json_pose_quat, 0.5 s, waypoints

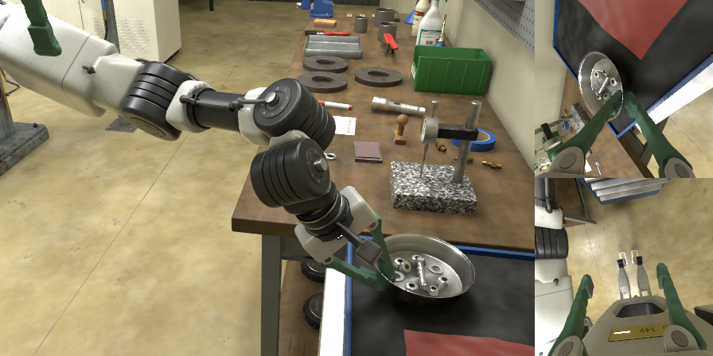R 354 29 419, 0 0 -100, 0 -100 0, 124. L 815 100 101, 54 26 -80, -72 -34 -60, 3. Camera 728 -476 593, -13 85 -50, 99 16 1
{"right": {"position": [0.354, 0.029, 0.419], "rotation": [0.000, 1.000, 0.000, 0.000], "gripper": 0.124}, "left": {"position": [0.815, 0.100, 0.101], "rotation": [0.270, -0.802, 0.505, -0.169], "gripper": 0.003}}

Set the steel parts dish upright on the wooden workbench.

{"right": {"position": [0.353, 0.028, 0.419]}, "left": {"position": [0.815, 0.100, 0.136], "rotation": [0.278, -0.799, 0.503, -0.176], "gripper": 0.000}}
